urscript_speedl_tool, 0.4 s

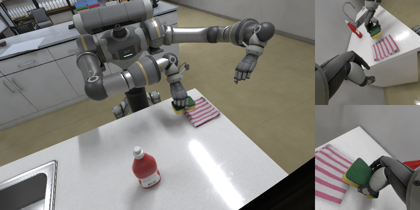R 42 505 517, 0 100 0, 29 0 -96, 30, tips 12 9 105, 12 68 106, 5 36 59, -8 35 53, -18 34 47. L 304 454 589, 0 100 0, 73 0 68, 12, tips 13 -22 104, 13 -57 106, 6 -36 62, -8 -33 56, -18 -33 50. Camera 1502, -10 68 72, 99 15 0

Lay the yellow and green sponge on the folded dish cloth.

speedl(in_tool([0.188, -0.078, 0.060, -0.01, 0.00, -0.21]), a=5) # right
rq_move(221) # right
set_thumb([0.002, 0.016, -0.002]) # right
set_index([0.002, -0.017, -0.002]) # right
set_middle([0.000, 0.000, -0.006]) # right
set_ring([0.000, 0.000, -0.004]) # right
set_little([-0.001, 0.000, -0.003]) # right
speedl(in_tool([0.000, 0.000, 0.000, 0.00, 0.00, 0.00]), a=5) # left
rq_move(218) # left
set_thumb([0.000, 0.000, 0.000]) # left
set_index([0.000, 0.000, 0.000]) # left
set_middle([0.000, 0.000, 0.000]) # left
set_ring([0.000, 0.000, 0.000]) # left
set_little([0.000, 0.000, 0.000]) # left
